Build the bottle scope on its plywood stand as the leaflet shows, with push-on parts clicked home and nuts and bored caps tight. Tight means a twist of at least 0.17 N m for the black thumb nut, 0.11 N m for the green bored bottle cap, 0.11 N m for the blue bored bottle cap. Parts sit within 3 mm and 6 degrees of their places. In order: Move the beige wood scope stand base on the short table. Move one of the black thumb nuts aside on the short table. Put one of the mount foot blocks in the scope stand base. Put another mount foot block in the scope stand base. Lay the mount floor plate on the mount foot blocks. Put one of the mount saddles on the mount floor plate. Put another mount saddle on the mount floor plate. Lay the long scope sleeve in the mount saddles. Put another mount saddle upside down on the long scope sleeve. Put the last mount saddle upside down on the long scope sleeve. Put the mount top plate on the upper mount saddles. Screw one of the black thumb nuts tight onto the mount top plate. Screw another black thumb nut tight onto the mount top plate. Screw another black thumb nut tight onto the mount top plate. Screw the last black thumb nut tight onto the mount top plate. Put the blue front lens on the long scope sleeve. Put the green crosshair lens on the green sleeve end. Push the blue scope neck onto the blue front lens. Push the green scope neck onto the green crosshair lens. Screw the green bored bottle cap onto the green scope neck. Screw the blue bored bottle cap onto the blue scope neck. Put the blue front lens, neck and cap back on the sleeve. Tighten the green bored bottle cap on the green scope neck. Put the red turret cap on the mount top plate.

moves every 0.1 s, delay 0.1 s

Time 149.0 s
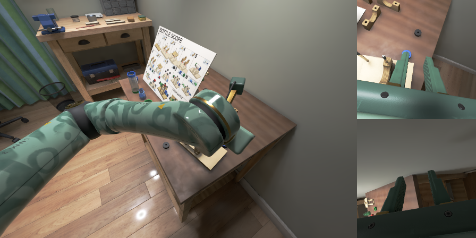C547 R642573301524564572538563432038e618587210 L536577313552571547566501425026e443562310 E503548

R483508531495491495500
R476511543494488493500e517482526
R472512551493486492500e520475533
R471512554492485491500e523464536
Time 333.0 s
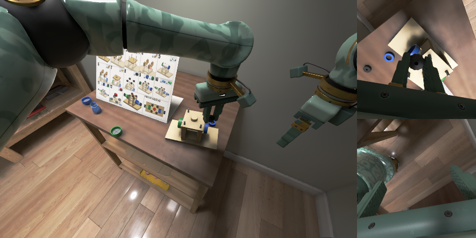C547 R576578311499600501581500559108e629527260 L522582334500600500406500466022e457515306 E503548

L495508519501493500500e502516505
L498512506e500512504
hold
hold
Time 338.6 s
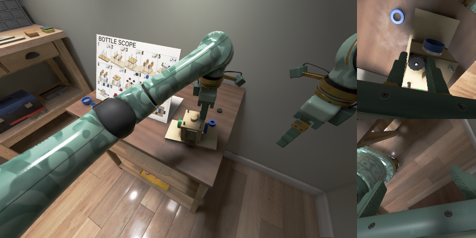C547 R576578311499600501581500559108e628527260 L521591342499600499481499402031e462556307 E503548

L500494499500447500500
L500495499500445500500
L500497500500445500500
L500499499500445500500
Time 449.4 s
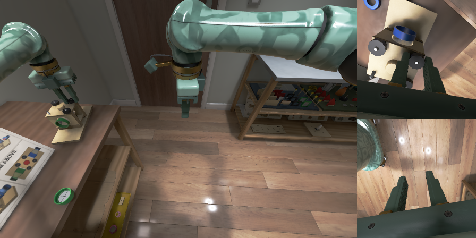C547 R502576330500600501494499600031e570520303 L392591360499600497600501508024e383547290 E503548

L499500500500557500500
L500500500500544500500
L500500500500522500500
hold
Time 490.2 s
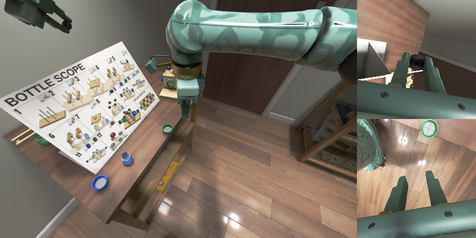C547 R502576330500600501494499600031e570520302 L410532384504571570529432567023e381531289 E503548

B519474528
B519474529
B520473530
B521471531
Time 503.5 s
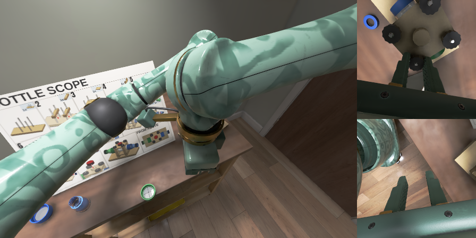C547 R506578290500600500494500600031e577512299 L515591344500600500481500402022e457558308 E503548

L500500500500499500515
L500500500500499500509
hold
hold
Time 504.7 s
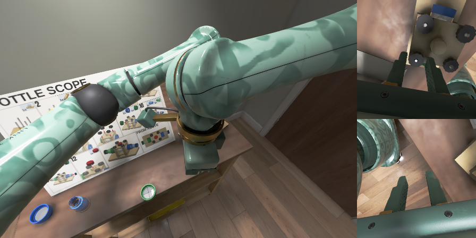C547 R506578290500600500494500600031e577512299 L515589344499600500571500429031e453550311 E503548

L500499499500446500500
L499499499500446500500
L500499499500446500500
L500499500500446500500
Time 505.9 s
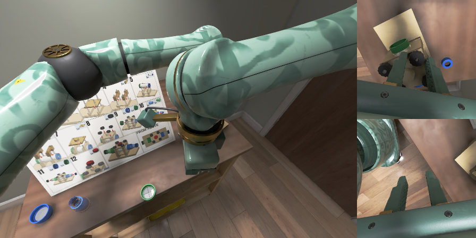C547 R506578290500600500494500600031e577512299 L515589344499600499476501597031e451531311 E503548

L500500499500446500500
L500499499500446500500
L500499499500446500500
L500500500500446500500
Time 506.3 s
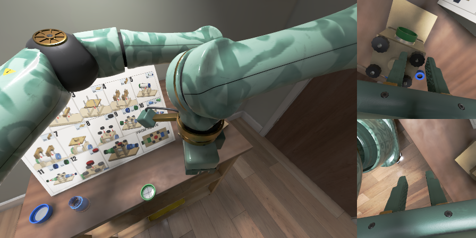C547 R506578290500600500494500600031e577512299 L515589344499600499418500557031e451527310 E503548

L500502500500445499500e504484496
L500504500500445499500
L500505499500449500469e502495498
L500503499500469500500e499501500
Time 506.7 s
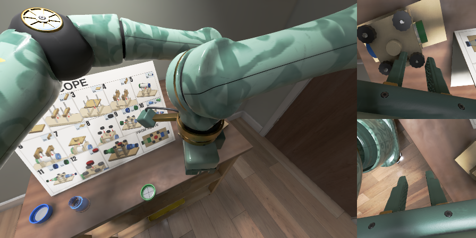C547 R506578290500600500494500600031e577512299 L515590344500600499403500477031e453520309 E503548

L500501499500489500500
hold
L500501500500505500500
L500501500500524500500
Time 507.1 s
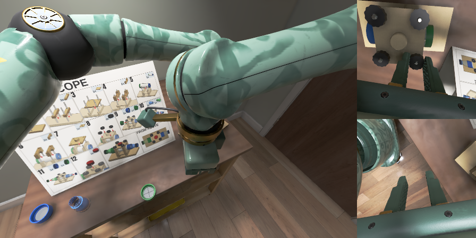C547 R506578290500600500494500600031e577512299 L515591344500600499413500450023e453520309 E503548

L500501500500544500500
L501501500500554500500
L501501500500556500500
L501501500500556499500
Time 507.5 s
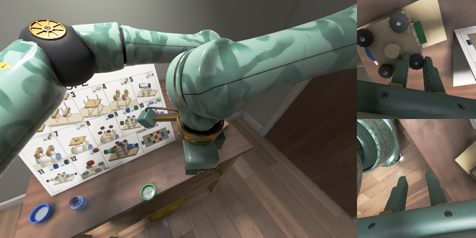C547 R506578290500600500494500600031e577512299 L515591344500600499401500513023e452527310 E503548

L501500500500556499500
L501500499500556500500
L501501499500556500500
L501501499500556500500
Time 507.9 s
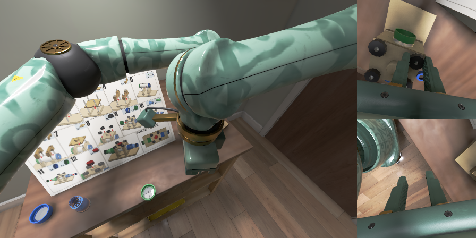C547 R506578290500600500494500600031e577512299 L515591344499600499435500576023e451532311 E503548

L501500499500556500500e500512501
L501500499499556500500
L500500499499556500500
L500500499500556500500
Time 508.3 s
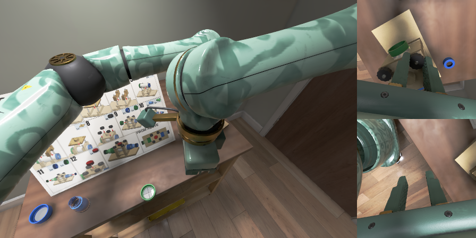C547 R506578290500600500494500600031e577511299 L515591344499600499522501597022e451539312 E503548

L500501499500556500500
L500500499500556500500
L500500499499556500500
L500500499499556500500
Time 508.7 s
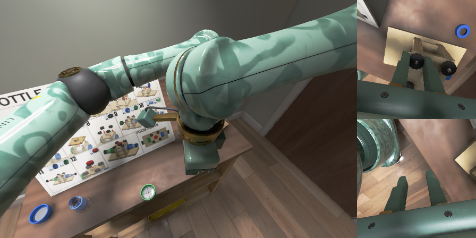C547 R506578290500600500494500600031e577511299 L515591344499600500581501558022e451543312 E503548

L500500499500556500500
L500501499500556500500
L500501499500556500500
L500501499500555500500
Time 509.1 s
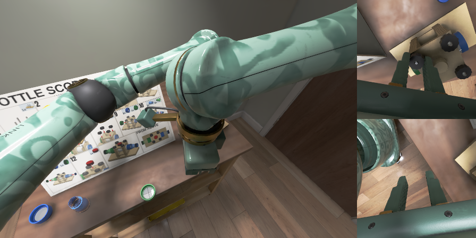C547 R506578290500600500494500600031e577511299 L515591344499600500595501468022e453550310 E503548

L500501499500555500500
L500501499500555500500
L500501499500555500500
L500501499500555500500
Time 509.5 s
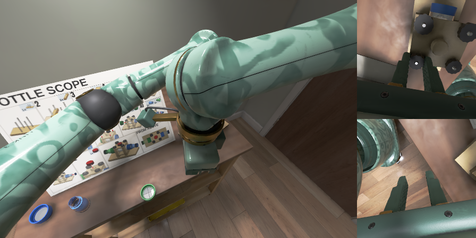C547 R506578290500600500494500600031e577511299 L515591344499600500549500413022e454554310 E503548

L500501499500552500500
L500501499499532500500
L500501499499511500500
hold
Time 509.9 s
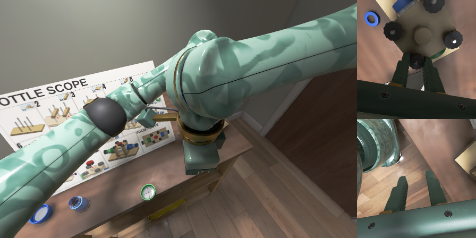C547 R506578290500600500494500600031e577511299 L515591344500600500483500401022e456558308 E503548

hold
L500501499500500500515
L500501499500500500509
hold
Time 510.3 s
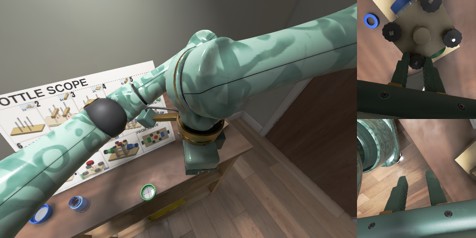C547 R506578290500600500494500600031e577511299 L515591344500600500481500402037e456559308 E503548

hold
L499498499500496500500
L500496499500477500500
L500494500500457500500
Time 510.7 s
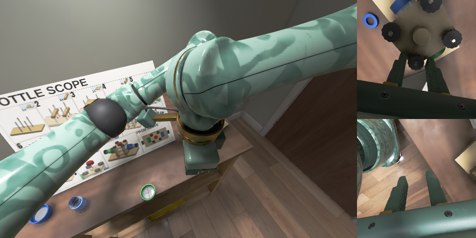C547 R506578290500600500494500600031e577511299 L515591344500600500484500401031e456558308 E503548

L500493500500447500500
L500495499500446500500
L500497499500446500500
L500499500500445500500
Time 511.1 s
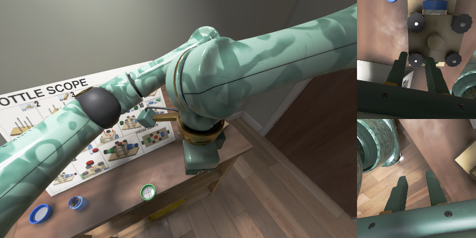C547 R506578290500600500494500600031e577511299 L515589344499600500562500422031e453550311 E503548

L500499500500445500500
L500499499500445500500
L500499499500446500500
L500499499500446500500
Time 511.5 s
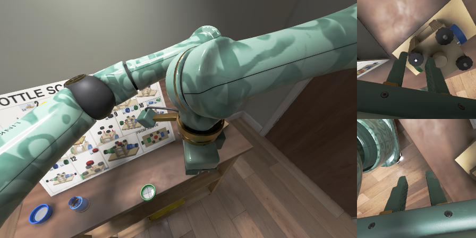C547 R506578290500600500494500600031e577511299 L515589344499600499600501494031e452544311 E503548

L500499500501445500500
L500499500500445500500
L500499499500446500500
L500499499500446500500
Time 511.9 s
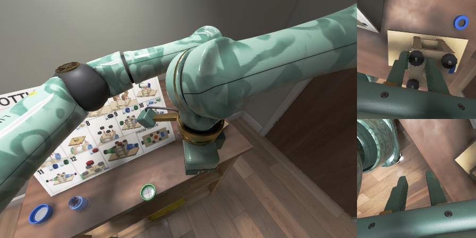C547 R506578290500600500494500600031e577511299 L515589344499600499579501562031e451540312 E503548

L500499499500445500500
L500499499500445500500
L500499499500446500500
L500499499500446500500
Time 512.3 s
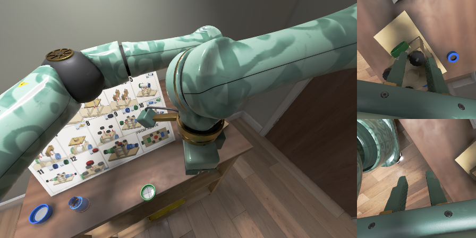C547 R506578290500600500494500600031e577511299 L515589344499600499507501600031e451534311 E503548

L500499499500446500500
L500500499500446500500
L500499499500445500500
L500499500500445500500
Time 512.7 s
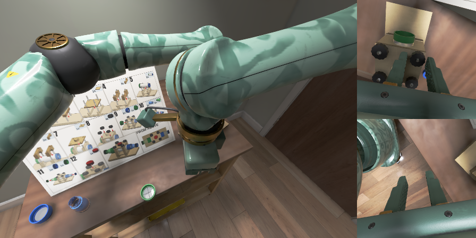C547 R506578290500600500494500600031e577511299 L515589344499600499431500573031e451528311 E503548

L500500500500446500500
L500502499500446500500
L500504499500446500500
L500505499500449499468
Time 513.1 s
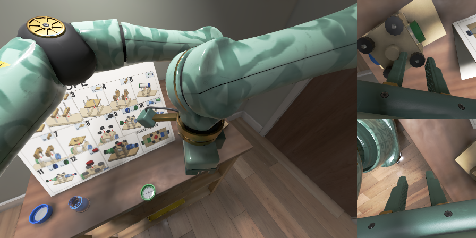C547 R506578290500600500494500600031e577511299 L515590344500600499400499498031e453523309 E503548

L500503500500469499500
L500502499500489500500
hold
L500502499500505500500
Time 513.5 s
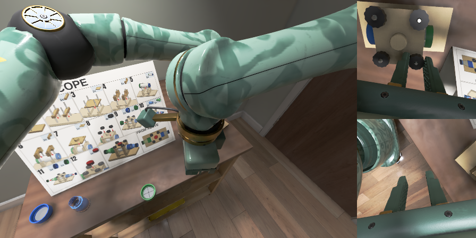C547 R506578290500600500494500600031e577511299 L515591344500600499413500450024e454520309 E503548

L500502499500524500500
L500502499500544500500
L500502499500554500500
L500502500500556500500
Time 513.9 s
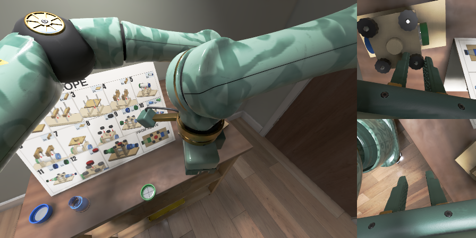C547 R506578290500600500494500600031e577511299 L515591344500600499402500482024e453523310 E503548

L501502500500557500500
L501502500500556500500
L501502499499556500500
L501502499499557500500e500513501
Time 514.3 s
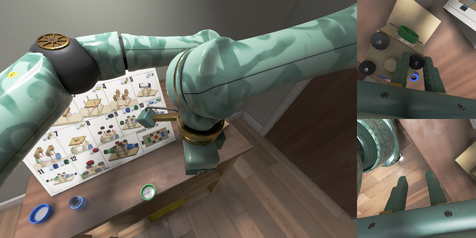C547 R506578290500600500494500600031e577511299 L515591344499600499420500560024e451530311 E503548

L501501499500557499500
L502501499500556499500
L502501499500556500500
L502501498500556500500
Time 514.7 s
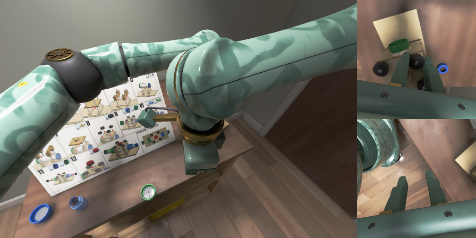C547 R506578290500600500494500600031e577512299 L515591344499600499491501600024e451535312 E503548

L501501498499556500500
L501501499499556500500
L501501499499557500500
L501501498500556500500
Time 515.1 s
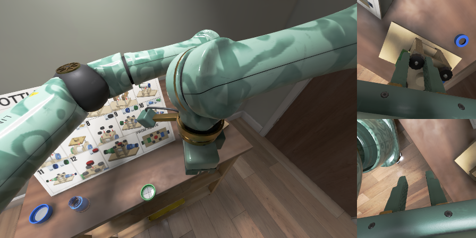C547 R506578290500600500494500600031e577511299 L515591344499600499568501574024e451541312 E503548

L500501498500556500500
L500501498499557500500
L500501499499556500500
L500501499500556500500
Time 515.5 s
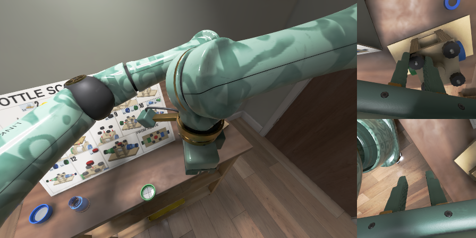C547 R506578290500600500494500600031e577511299 L515591344499600500599501488024e453549311 E503548

L499501499500556500500
L499501499500556500500
L499501499500556500500
L499502500500556500500
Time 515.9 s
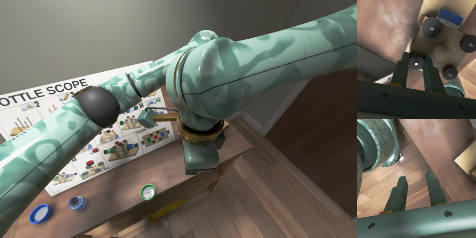C547 R506578290500600500494500600031e577511299 L515591344500600500559500419024e454554310 E503548

L499502500500556500500
L498502500500552500500
L498502500500533500500
hold
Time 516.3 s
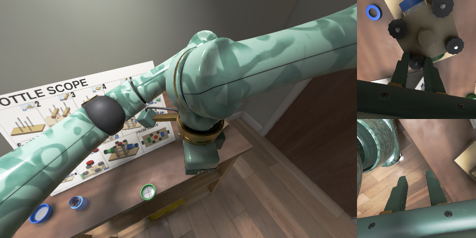C547 R506578290500600500494500600031e577512299 L515591344500600500486500401024e456558308 E503548

hold
hold
L498502501500501500515
L498502501500501500507
